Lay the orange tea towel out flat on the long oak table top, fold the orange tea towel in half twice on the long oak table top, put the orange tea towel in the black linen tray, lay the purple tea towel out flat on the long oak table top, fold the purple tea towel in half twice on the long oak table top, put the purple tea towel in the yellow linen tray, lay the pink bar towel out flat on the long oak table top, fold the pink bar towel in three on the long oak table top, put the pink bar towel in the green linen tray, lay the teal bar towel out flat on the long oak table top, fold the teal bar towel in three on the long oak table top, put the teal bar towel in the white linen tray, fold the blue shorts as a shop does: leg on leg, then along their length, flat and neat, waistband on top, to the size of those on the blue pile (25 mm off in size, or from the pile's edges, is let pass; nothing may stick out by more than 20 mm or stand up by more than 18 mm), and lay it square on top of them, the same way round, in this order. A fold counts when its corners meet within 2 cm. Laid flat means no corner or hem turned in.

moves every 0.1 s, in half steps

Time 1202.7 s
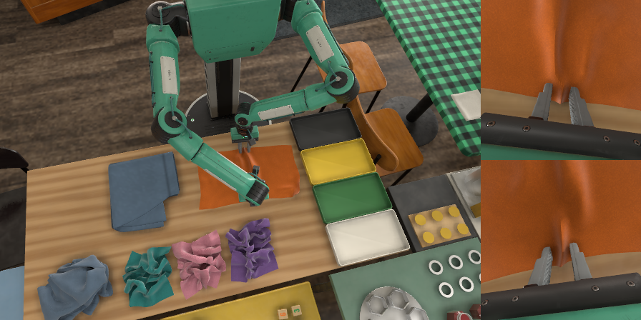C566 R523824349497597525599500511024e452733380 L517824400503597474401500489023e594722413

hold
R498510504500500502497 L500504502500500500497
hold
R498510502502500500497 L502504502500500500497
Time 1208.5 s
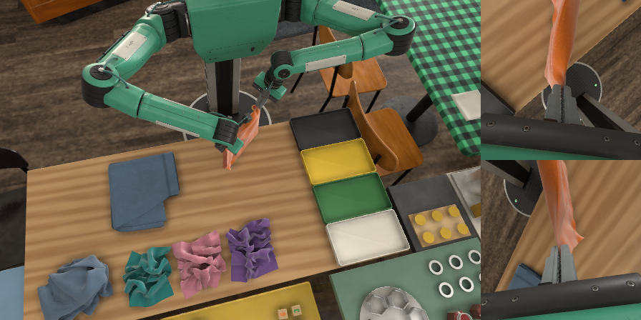C566 R499768381504595531577517438002e409692389 L529767421472595491423483561002e633696442

R479502554508528505500e471490513 L507502511506530505500
R478502556508530505500 L509502513506530505500
R476500556508530505500 L511502513508530505500
R476500556508530505500 L511502513508530505500
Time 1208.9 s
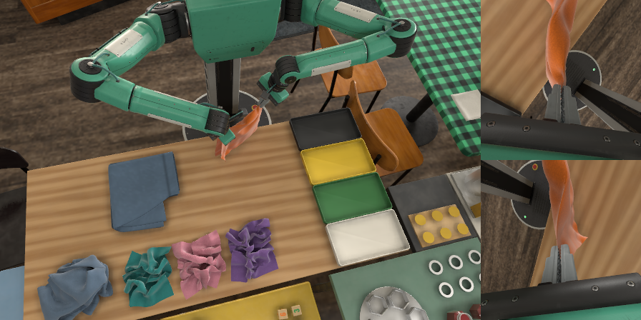C566 R494768393508593535561523424002e402690392 L531768423468595502439477576002e637700445

R479500554506530505500 L509502513506528505500
R479502554506530505500e470492517 L509502515506528505500
R478502556508530505500e470492519 L509502515508530505500
R478500556508530505500e470496519 L509502513508530505500
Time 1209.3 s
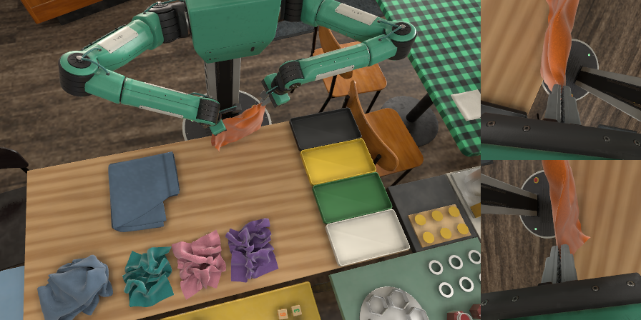C566 R489769405513592537541529414002e395688396 L533768426466593514458471586002e639705446

R476500556508530505500e468498519 L511502511508530505500
R478500556508528505500e470496519 L511502513506530505500
R481512554510522505500 L506514523508524505500
R485532553514510505500 L496530540514512503500
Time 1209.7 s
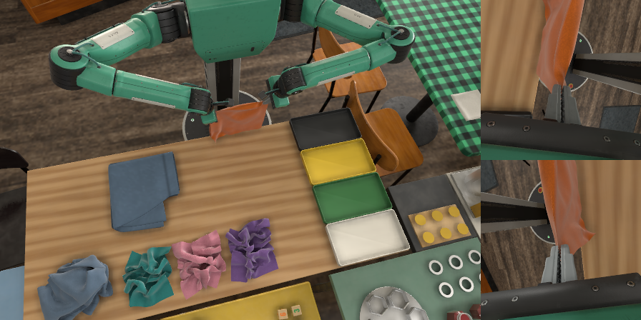C566 R485770416517590539522535409002e388688400 L535770429467591526477466591002e640709446

R487546551518502506500 L489542549518502504500
R487552549518500504500 L487548551518500504500
R487550549518500504500 L489548549518500506500
R487548551518500504500 L489550551518500506500e498540496
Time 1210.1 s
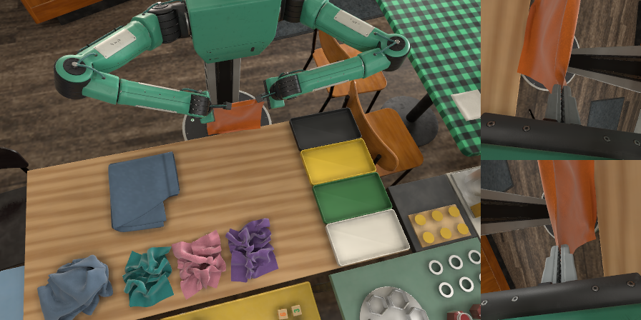C566 R482781426515585550520547414002e389695397 L532780439464585538480453586002e640718444

R492536539514500503500e508538485 L492538539514500503500
R496518520 L496518520
L499504506502500500500
hold
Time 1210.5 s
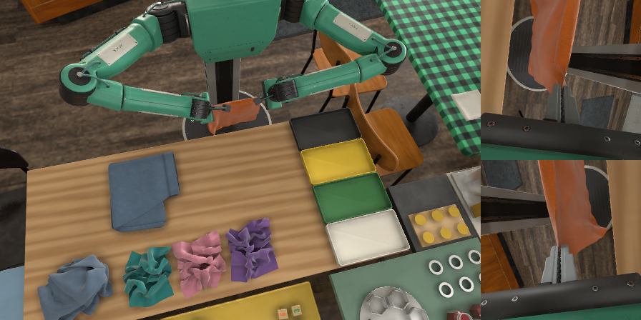C566 R481786431514582556519553417002e390700395 L531785444463582544481447583002e639721444

hold
R500498502
hold
hold
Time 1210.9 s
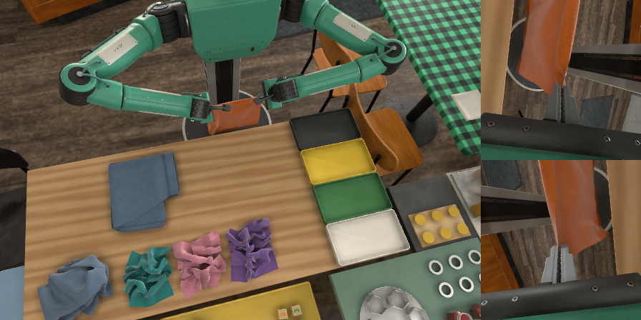C566 R481786431514582555519553417002e390700395 L531785444463582544481447583002e639722444

hold
hold
hold
hold
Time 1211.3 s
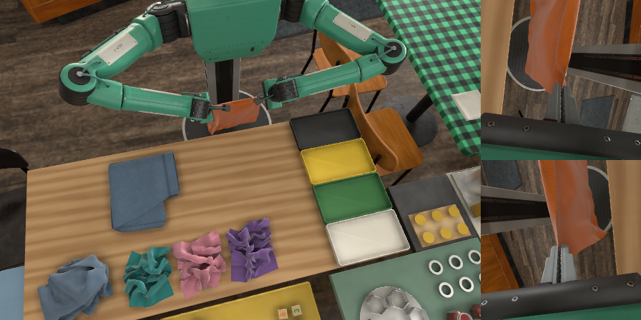C566 R481786431514582555519553417002e390700395 L531785444463582544481447583002e639722444

hold
hold
hold
hold
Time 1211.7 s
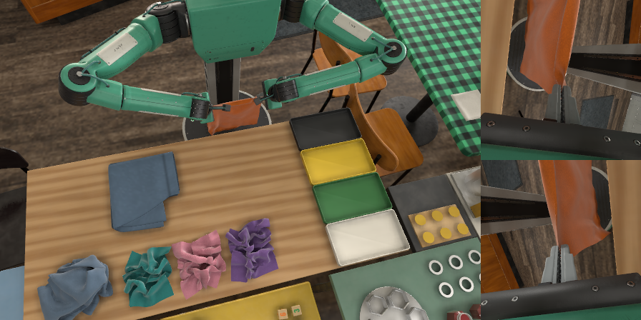C566 R481786431514582555519553417002e390700395 L531785444463582544481447583002e639722444

hold
hold
hold
hold
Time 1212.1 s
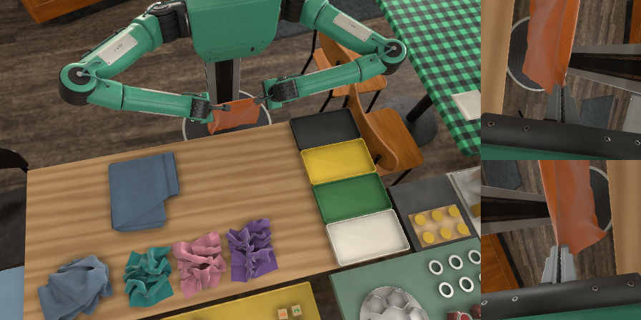C566 R481786431514582555519553417002e390700395 L531785444463582544481447583002e639722444

hold
hold
hold
hold
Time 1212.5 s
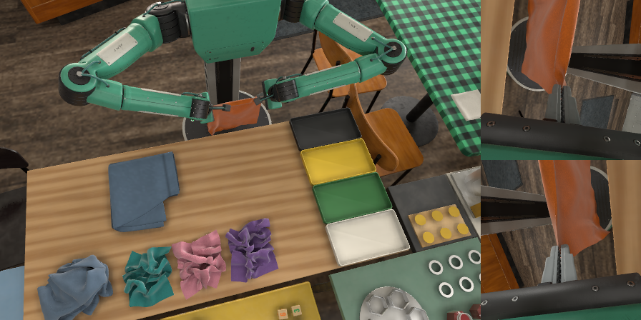C566 R481786431514582555519553417002e390700395 L531785444463582544481447583002e639722444

hold
hold
hold
hold
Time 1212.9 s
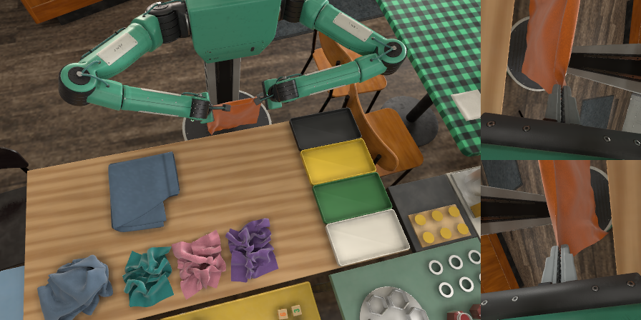C566 R481786431514582555519553417002e390700395 L531785444463582544481447583002e639722444

hold
R504510482502500502500 L504510482
R510520463 L510522463502500500500
R513526453502500500500 L513526453
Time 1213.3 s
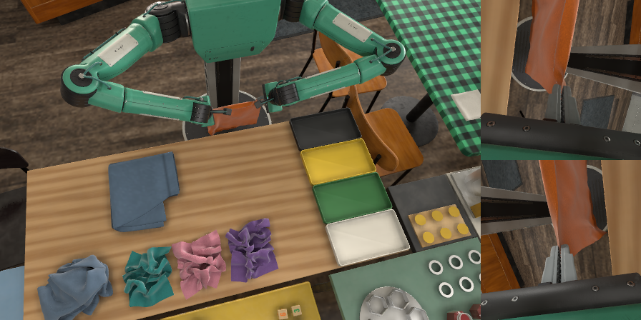C566 R482788427513582556519554418002e392702394 L532787440463582544481447582002e639723444

R512526455 L513526451
R510526455502500500500 L513526453500500500500
R511524453 L513524453e489510489
R511524451 L511522453502500500500e489508487
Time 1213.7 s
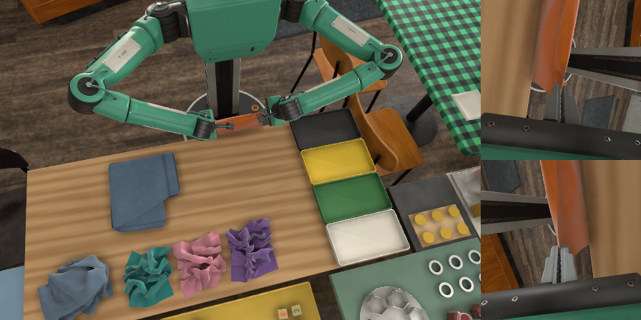C566 R484794417513581558519555419002e395707391 L535793429463581545481446582002e637726442

R511522451500500500500e523514486 L511522453
R511522453502500500500e528514485 L513522451502500500500
R513522453502500502500 L513522449
R513524453 L513524451502500500500
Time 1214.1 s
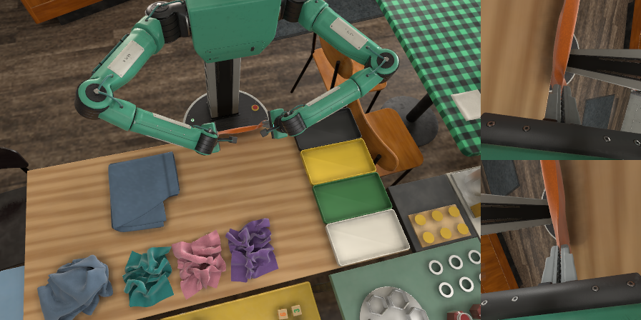C566 R487799406512580559519556420002e400710388 L537798418463580546481444581002e634729439

R515522451502502500500 L511522451
R513522451 L511522453502500500500
R513520449502500500500 L511522453
R513518447 L513520449502500500500
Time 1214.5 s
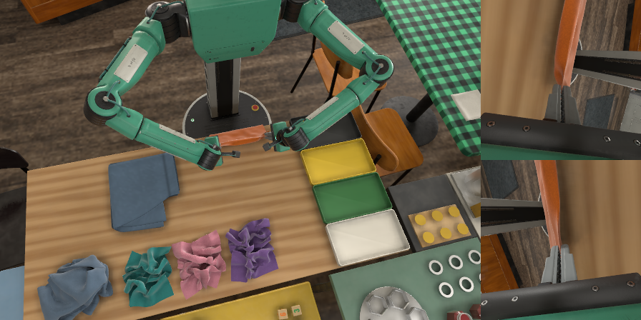C566 R490804395512579560518558420002e405715386 L540803407462579548481443580002e631732436

R513516445502500500500e538520486 L513518447502500500500
R513518445502500500500e542518486 L515518447502500500500
R513518447502500502500 L513518447502500500500e470516477
R513518449502500502500 L513516447504500500500e466514477
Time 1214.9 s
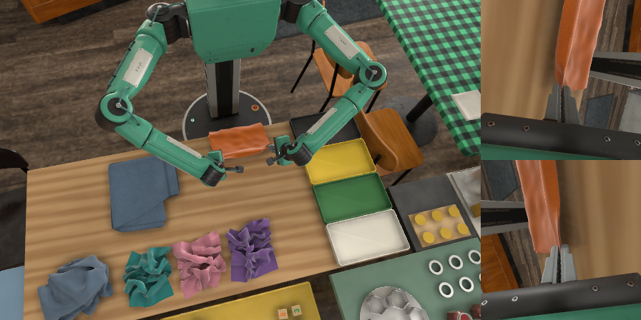C566 R493808383512578562518560422002e413718383 L543808395462578550482441578002e625736432

R511516447502500500500 L513514445e462512474
R507520448504500500500 L513520445502500500500e460518474
R509516449 L513516445502500500500
R508514455502500500500 L513514453502500500500
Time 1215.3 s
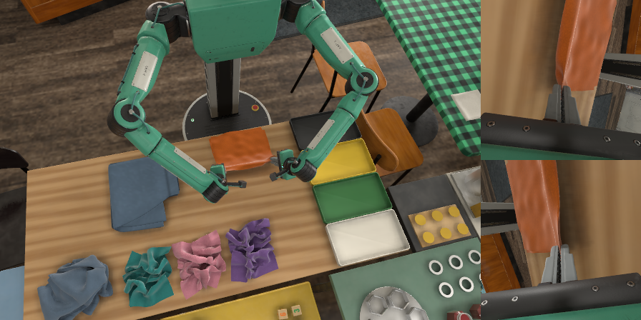C566 R495812371512576564518562423002e421723381 L546812382461576552482439577002e618738427

R508516463502500502500 L510516463502500500500
R509514467502500502500 L509514467502500500500
R509514467502500502500 L510512465504500500500
R510514465502500500500 L510512463
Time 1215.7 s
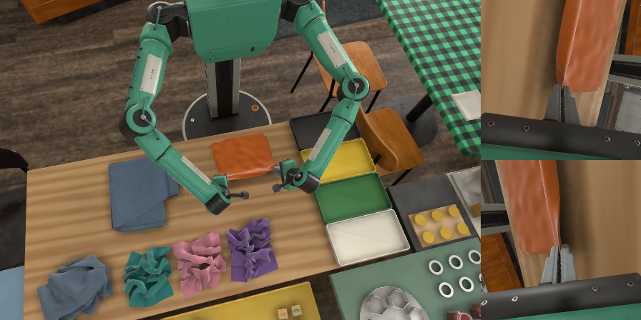C566 R497816362511575565517563425002e429729380 L548815374461575554482437575002e610742423

R510514465502500500500 L508514465502500500500
R507512467 L507514469
R507512473 L507512473
R507510475 L507512475
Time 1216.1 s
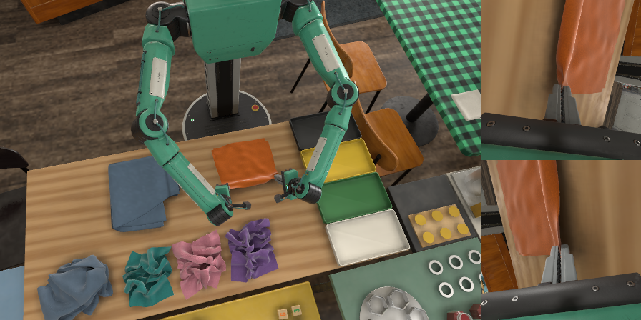C566 R499819355511574566517564425002e437734380 L549818366461574554483436575002e602745419

R504510478 L506510478
R503506488 L505506488
hold
R500496502500500500500
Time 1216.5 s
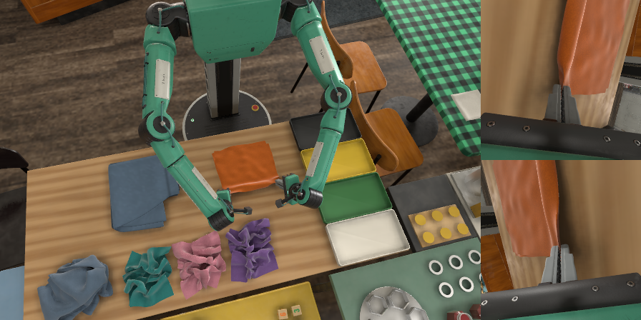C566 R500821351511574566517564425002e441737380 L550820363461574554483436575002e597746418

hold
L500498502
hold
hold
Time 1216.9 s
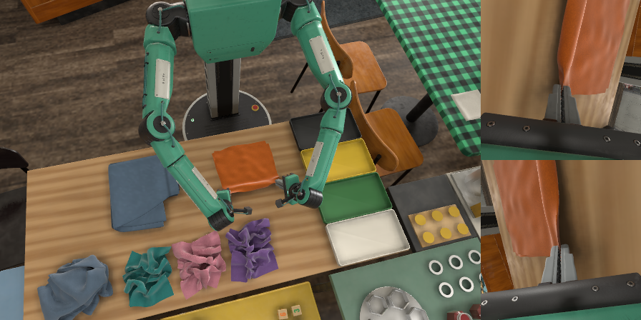C566 R500821351511574566517564425002e441737380 L550820363461574554482436575002e597746418

hold
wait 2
L499496506
hold
hold
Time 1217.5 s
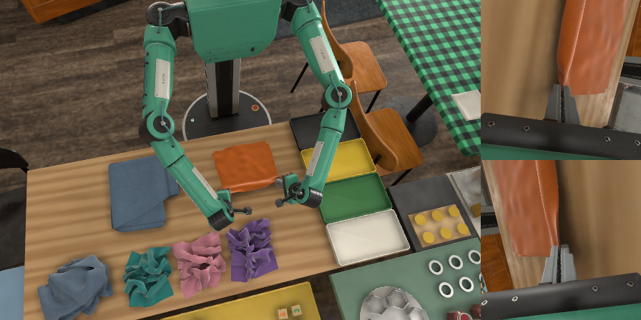C566 R500820351511574566517564425002e441737380 L550820363461574554482436575002e597746418

L502498502
hold
R498498500502500500500 L502498502502500500500
R498498496506500503500 L504498498506500501500
R497500494508500503500 L506498497508500501500
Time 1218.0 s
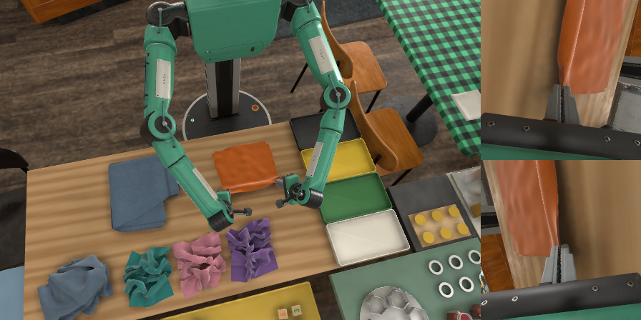C566 R499820351511573568517566427002e443738380 L551820363460573556483435574002e595747417

R497500494510500503500 L506498497510500503500
R496498496 L506498499
hold
hold
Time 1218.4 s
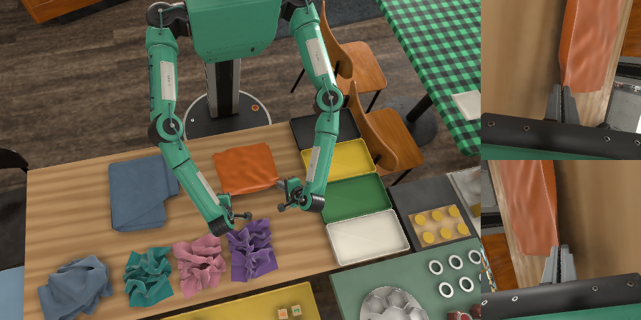C566 R499821349510570571516569430002e447741381 L551820361459570559484431571002e590749416

hold
hold
R496498502500500502514 L502498504502500498514
hold
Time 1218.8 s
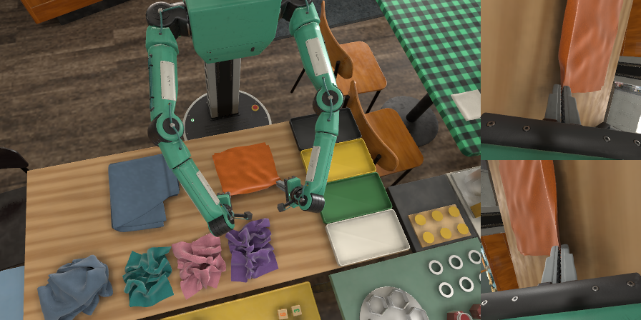C566 R499821349510570571516569430006e447741381 L551820361459570559483431570008e589749416

hold
L500496504498502500497
hold
L500498504500500500500
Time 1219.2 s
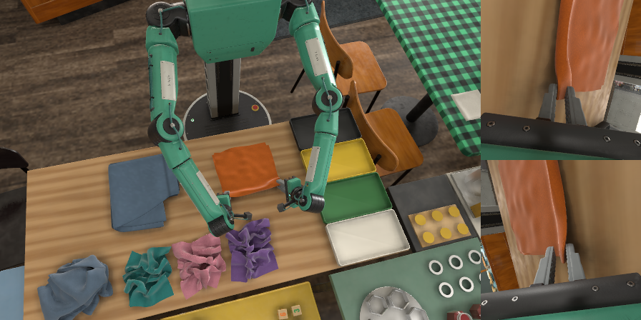C566 R499821349510570571516569430016e447741381 L552820361460570559484431571013e589749416

L499498506
hold
hold
L500498504500500500505
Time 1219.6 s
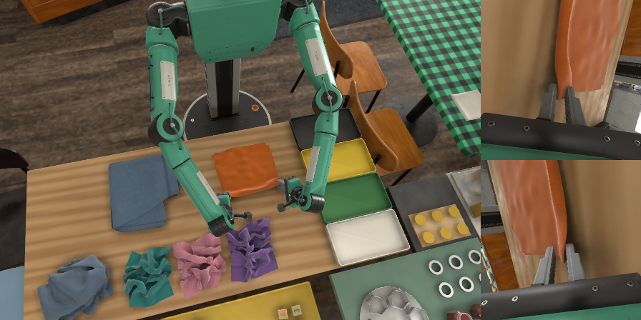C566 R499821349510570571516569430016e447741381 L552820361460570559483431570013e589749416

hold
L500498504500500500497
hold
hold
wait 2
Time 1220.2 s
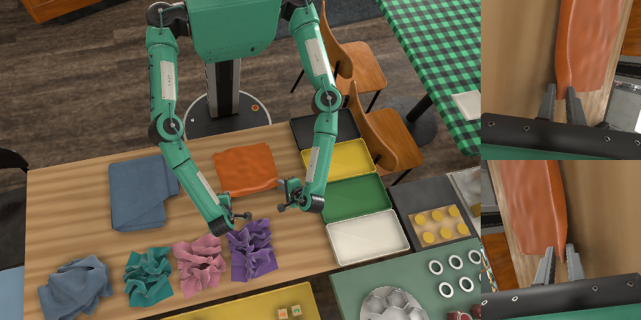C566 R499821349510570571516569430016e447741381 L552820361459570559483431570015e589749416

L499496506
R500496504
hold
hold
hold
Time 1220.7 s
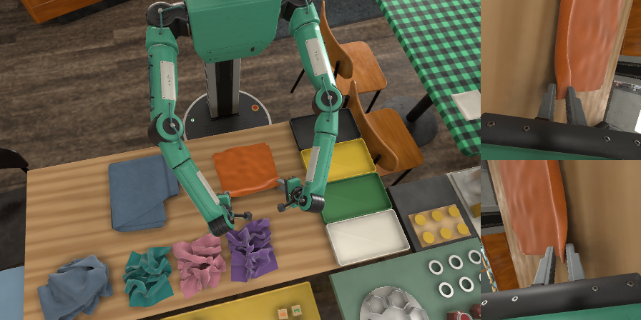C566 R499821349510570571516569430016e447741381 L552820361459570559483431570015e589749416

R501496494496500498500 L503496494494500499500
R504496482490500497500 L506496484490500497500
R506494477488500497500 L506494478488500497500
R506494478488500497500 L504494478488500497500
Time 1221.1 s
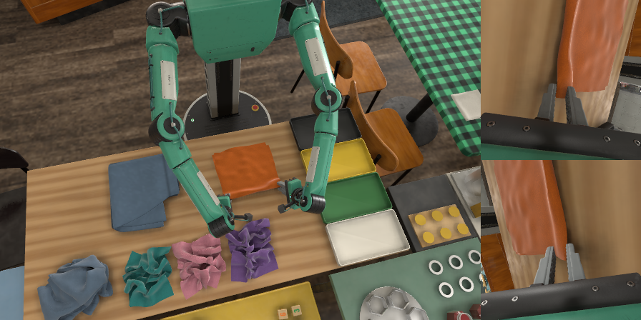C566 R500820345511573567517565426016e448741381 L552820358460573555483435574015e588748415

R504488476488500497500 L506486477486500497500
R507480475486500499500 L507478475486500497500
R509474475486500499500 L509474475486500497500
R508474477486500497500 L506476477486500497500
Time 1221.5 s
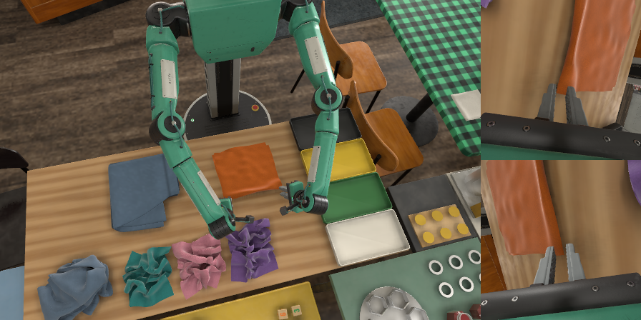C566 R501817339512579560518558420016e449737381 L554816352462579548481443580015e587744414

R503486486 L503482488
L500492500
hold
R500496504
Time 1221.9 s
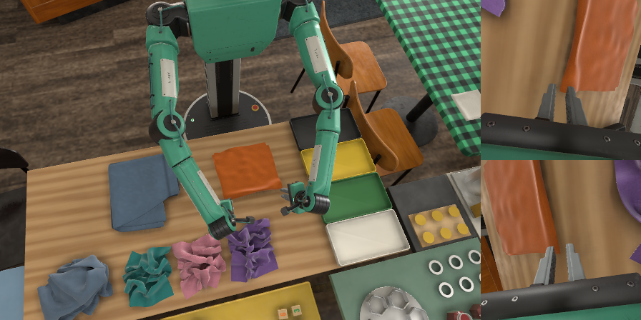C566 R502815337513581557519555419016e449736380 L554814349463581545481446582015e588743414

hold
hold
hold
hold
R499496506
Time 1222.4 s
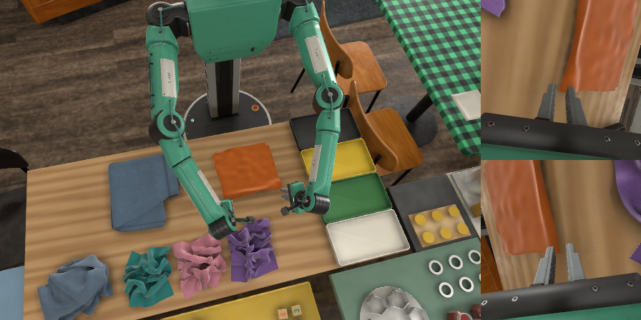C566 R502815337513581557519555419016e449736380 L554814349463581545481445582015e588743414

hold
hold
R500498502498500500500
R497490506494500499531 L499490508494500499532
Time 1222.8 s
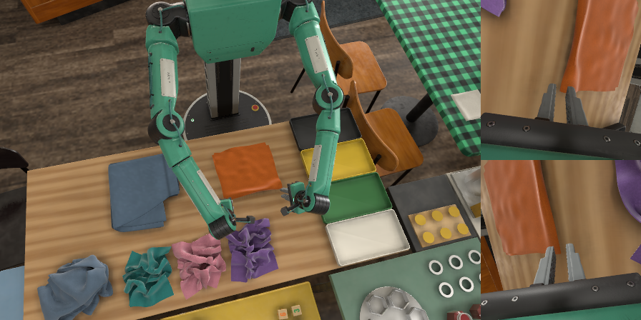C566 R502815337513581557519554418018e449736380 L554814350463581545481446582015e588743414

R494474516484500496500 L498474516484500496500
R494460523478500496500e428432493 L498460524477500494500
R495452530475500493500 L495454528473500493500
R495452530473500493500 L493452527472500495500e572448527
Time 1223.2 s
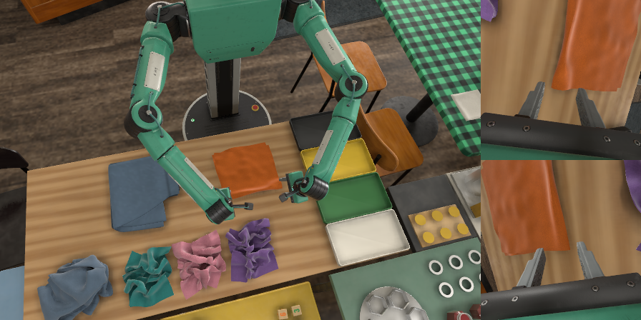C566 R501807342516589542521539410047e433722379 L553807354467589530479462590047e606734419

R495454526473500493500 L493452525474500495500
R493458533475500493500 L491458533475500493500
R486474559478500494500 L486476559478500496500
R480488582482500494500 L484490583480500496500
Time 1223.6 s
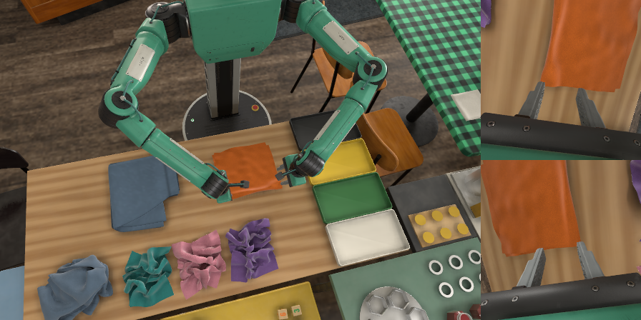C566 R499801352520595526522521405047e418709382 L551800364470595514478479595047e620723427

R479494592482500494500e444458523 L483496593482500496500
R479496594482500496500e447464523 L481496593482500496500e544474539
R479496594482500496500e444488523 L481498593482500496500e537474534
R477496592484500496500e438510522 L479494590482500496500e531476531
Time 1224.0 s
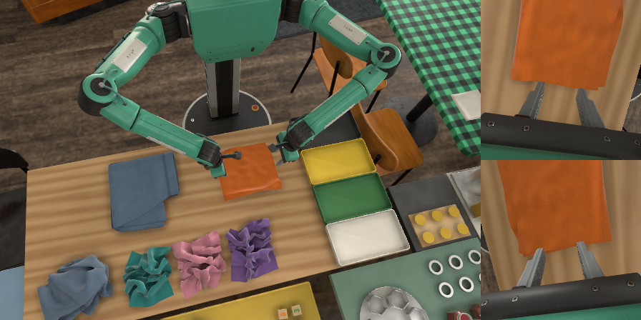C566 R494800372523596512522507403047e404702388 L547800383474596500477494597047e631717435

R477496588484500496500e446510523 L477494590484500496500e526482525
R477496588482500496500e448516521 L477494590484500496500e520484522
R479496588482500496500e452520521 L479494590482500496500e516488518
R482496579484500496500e464512517 L484494579484500496500e513492513
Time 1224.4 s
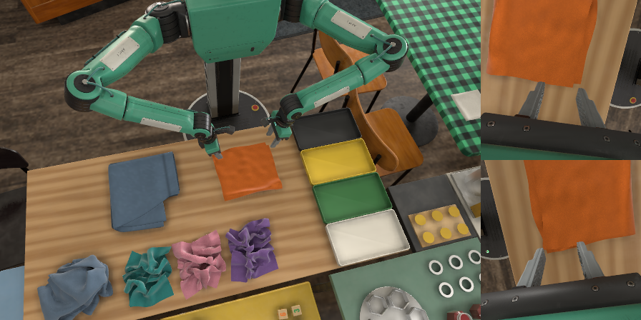C566 R489799390526597500522494403047e393705393 L542799402476596487477507597047e636713441

R489498547e483506508 L491498547
Re496500500
hold
hold
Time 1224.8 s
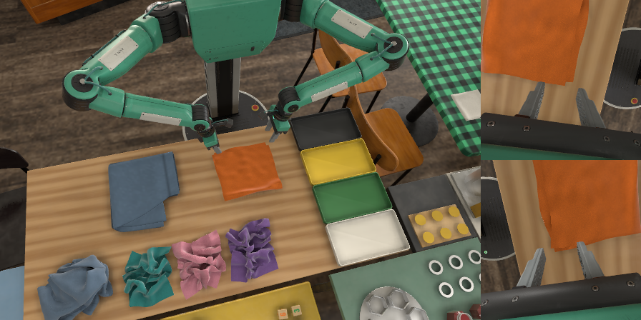C566 R489799393527596498522492403047e390705394 L542798405477596486477509597047e637713442

hold
L500496504
R498500502
hold
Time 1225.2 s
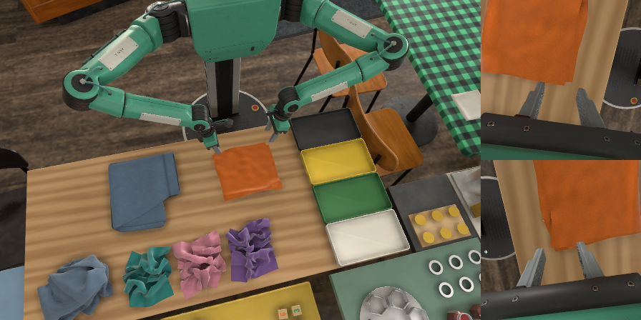C566 R488799393526596498522492403047e390706394 L542798406477596486477509597047e637713442

hold
hold
hold
L500526498501500506497
L501554494503500514500
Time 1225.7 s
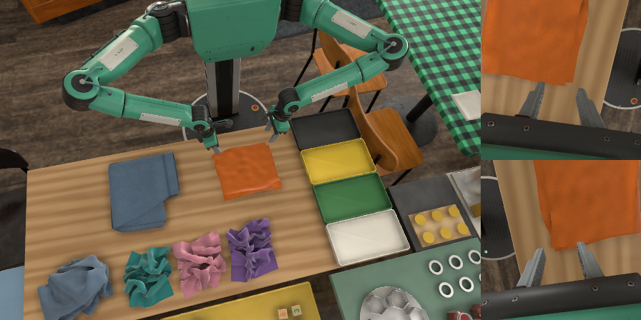C566 R488799393526596498522492403047e390706394 L541800405475596486477508597045e637714442

L503566492502500518497
L503564492502500518500
L503564494504502517497
L504560496503502514500
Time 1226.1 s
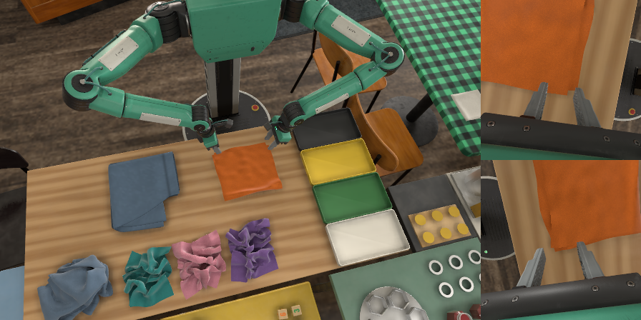C566 R489799393526596498522492403047e390706394 L542815403463592489477502597039e640726445

L502536498501500510497e503524506
L500510500
R500498502 L500498500500500500497
hold
